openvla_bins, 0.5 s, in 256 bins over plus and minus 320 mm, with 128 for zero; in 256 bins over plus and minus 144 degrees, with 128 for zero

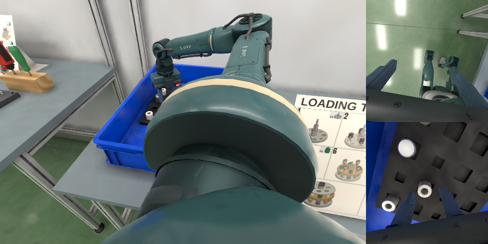R -69 -103 710, 0 74 68, 90 -30 33, 46. L -376 179 -99, 0 74 67, 31 -64 71, 110. Base. Head -72 42. Camera 474, 0 -74 -67

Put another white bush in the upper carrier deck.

127 137 133 128 128 128 106 128 128 128 128 128 128 255 128 128 128 128 128
